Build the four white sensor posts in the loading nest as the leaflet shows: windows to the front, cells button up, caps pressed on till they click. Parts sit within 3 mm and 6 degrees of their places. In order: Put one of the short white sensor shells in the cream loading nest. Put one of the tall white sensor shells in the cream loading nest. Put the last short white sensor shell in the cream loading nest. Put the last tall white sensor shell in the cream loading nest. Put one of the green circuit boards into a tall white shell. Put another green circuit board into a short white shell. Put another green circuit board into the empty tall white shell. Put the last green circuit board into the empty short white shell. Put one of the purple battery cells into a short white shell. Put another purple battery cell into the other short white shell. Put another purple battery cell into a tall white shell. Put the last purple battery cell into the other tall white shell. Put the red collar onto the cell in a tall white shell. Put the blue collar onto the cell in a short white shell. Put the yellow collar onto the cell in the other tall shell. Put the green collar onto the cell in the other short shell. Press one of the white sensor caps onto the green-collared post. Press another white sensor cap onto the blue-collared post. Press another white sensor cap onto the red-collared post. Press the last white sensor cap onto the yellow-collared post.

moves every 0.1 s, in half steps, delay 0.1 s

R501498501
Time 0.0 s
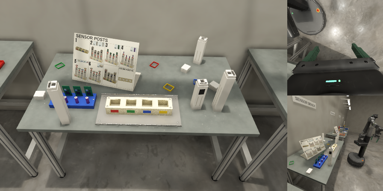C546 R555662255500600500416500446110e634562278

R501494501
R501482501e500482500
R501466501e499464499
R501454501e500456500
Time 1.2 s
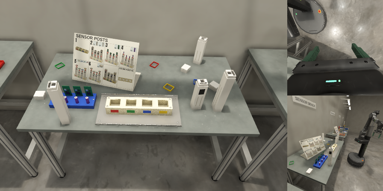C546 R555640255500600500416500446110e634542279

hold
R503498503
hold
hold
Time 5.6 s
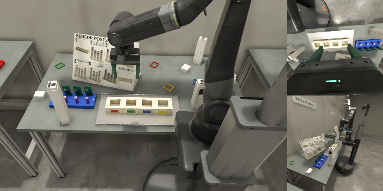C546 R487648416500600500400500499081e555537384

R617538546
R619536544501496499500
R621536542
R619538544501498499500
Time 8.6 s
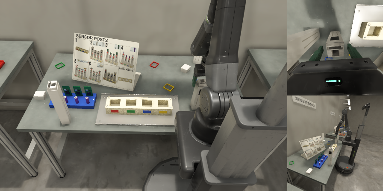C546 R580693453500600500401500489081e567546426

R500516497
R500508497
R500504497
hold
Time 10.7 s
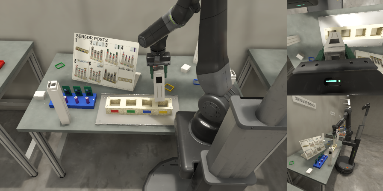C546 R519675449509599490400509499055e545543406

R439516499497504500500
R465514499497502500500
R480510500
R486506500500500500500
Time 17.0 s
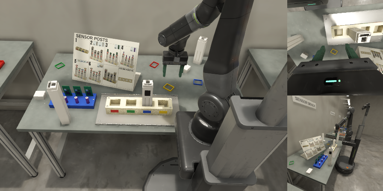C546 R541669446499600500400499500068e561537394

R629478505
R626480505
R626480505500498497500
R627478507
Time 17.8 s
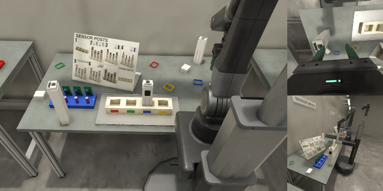C546 R597660448499600500400499498068e573536387

R567514506
R540514505
R521510504
R513506504
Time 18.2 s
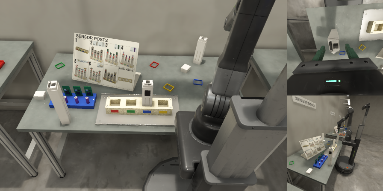C546 R610663449499600499400499497068e577537395

hold
hold
hold
hold
hold
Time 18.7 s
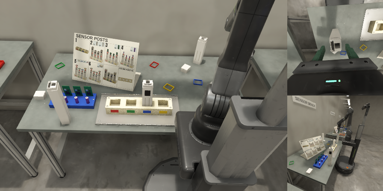C546 R611663450500600500400500497068e578537396

hold
hold
R497500500
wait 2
R499500499
hold
R499502499
R499514499500498500500
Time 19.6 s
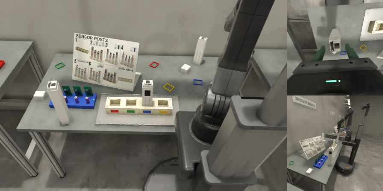C546 R611663450500600500400500497068e578537396

R499532499
R499548501
R497558503
R499550504
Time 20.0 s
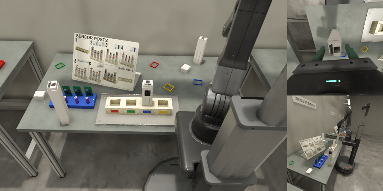C546 R611672450500600499400500497068e580538403

R499534501501500501466
R499520499
R499512499501500499500
R499506499
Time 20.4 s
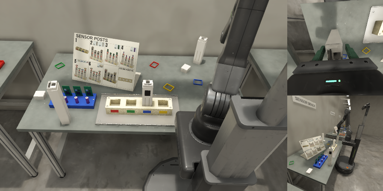C546 R611679450500600500400500497057e582541412

hold
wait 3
R499486499500502500500
R491468497500506500500
R476460496499516499500
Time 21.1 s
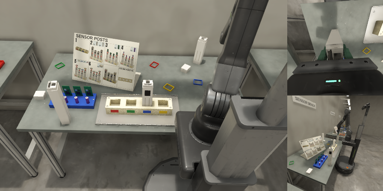C546 R610678450500600500400500497045e582541411

R460460495499526499500
R433464497497540497500
R412470498496554496500
R397468500494564497500
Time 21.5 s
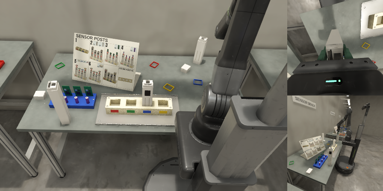C546 R601670450502600498402502518045e576538401

R388466503494568500500
R385466503494568500500
R385468500494568500500
R385470497493570502500
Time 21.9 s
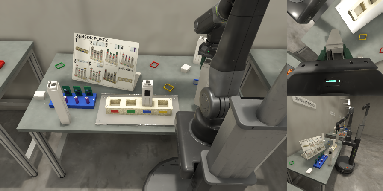C546 R577663450502600492423506563045e571536392

R387472499494570503500
R390482499494566503500
R397496497494562503500
R415506498496550504500
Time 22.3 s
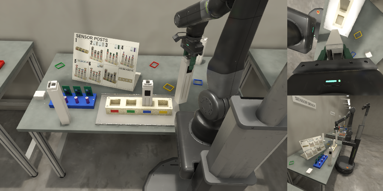C546 R552658450496599488465510593045e568536390

R436512500496538504500
R460514501497526503500
R477512500499516501500
R489506500500510503500
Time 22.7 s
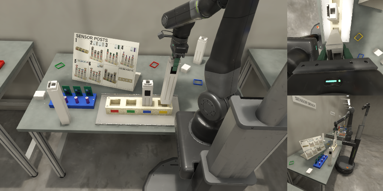C546 R538660450491599487494512599045e564537394

R492502500
R497500500500502500500
hold
hold
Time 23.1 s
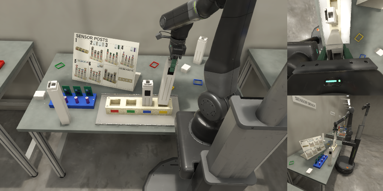C546 R535661450490599488499512599045e563537396

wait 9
R504500499
R507506498
R508508500
R506508500
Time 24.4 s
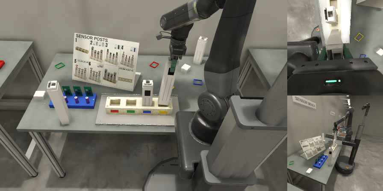C546 R536662450490599488499512599045e563537396

R503508500
R501508499
R501508499
hold
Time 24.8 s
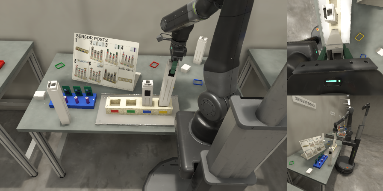C546 R537664450490599488499512599045e562538398

hold
hold
R506498503
R506498506501500499500
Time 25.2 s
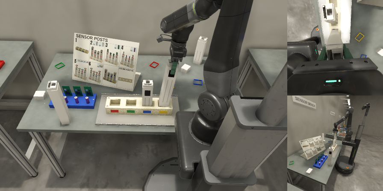C546 R537665450490599488499512599045e562538398

R496500493508502494500
R481500476514502486500
R474504469517500483500
R476510471517500486500
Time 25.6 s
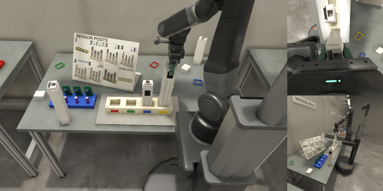C546 R534665447495600495501505600045e562537395

R484520482510500493500
R493528493
R497532497
R497528497
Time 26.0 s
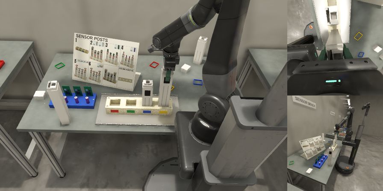C546 R531671444500600500501500600045e558538395

R500520497
R501512499
R503504500
hold
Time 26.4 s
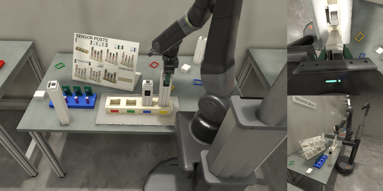C546 R531675444500600500501500600045e554539398

hold
hold
R500498500
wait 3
R501500499500500500514
R501500499500500500513
hold
hold
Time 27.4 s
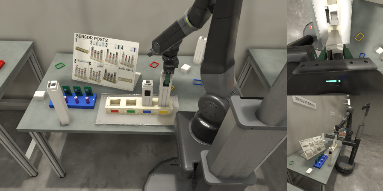C546 R531675444500600501501499600045e554539398

hold
hold
hold
hold
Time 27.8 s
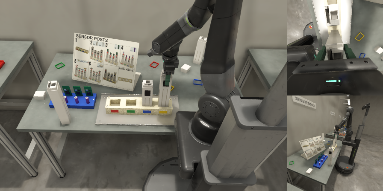C546 R531675444500600500501500600058e554539398

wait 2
R503482500
R503460500
R506436497
R508424500500496500513
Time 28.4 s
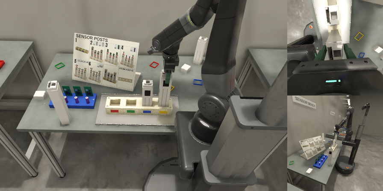C546 R531670444500600500501500600058e558538395

R512436514500488500500
R517460534500480500500
R529480556500468500500
R541492573500454500500
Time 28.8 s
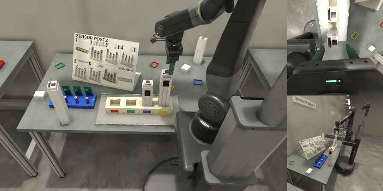C546 R534657447500600501492499600071e567536387

R554504591500442500500
R565514602500434500500
R568522608501430499500
R568526608501430499500
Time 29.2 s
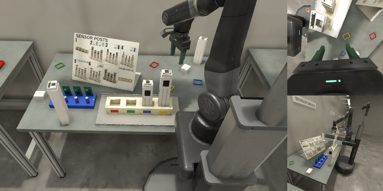C546 R545657466499600500452500587071e563538399

R564524609501432499500
R561522612501432499500
R564522615501430499500
R567524615501430499500
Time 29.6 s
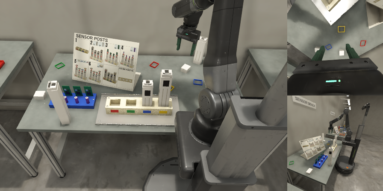C546 R559663491499600499414499551071e562544421

R568526611501432499500
R568528605501432499500
R562524602503430500500
R558518601503430500500
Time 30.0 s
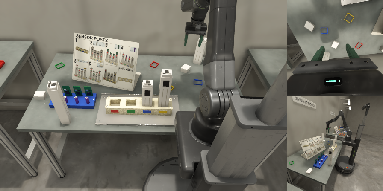C546 R574668516499600499400499500071e566555442

R558520601501432499500
R561524604501432499500
R558522604503434500500
R554518600503438500500
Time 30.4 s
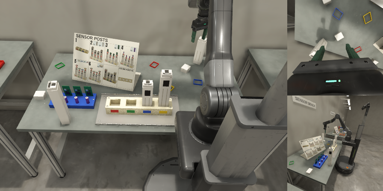C546 R588673539500600499414499449071e572570459

R546518581501448499500
R538520565501458499500
R526518545503472500500
R515516528503484500500
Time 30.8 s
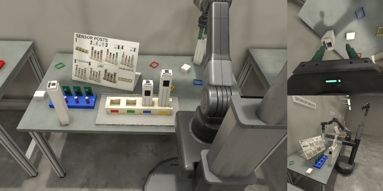C546 R599678557500600499442499419071e578588473

R509510514501490499500
R506506508500494500500
R503502503
R501500499
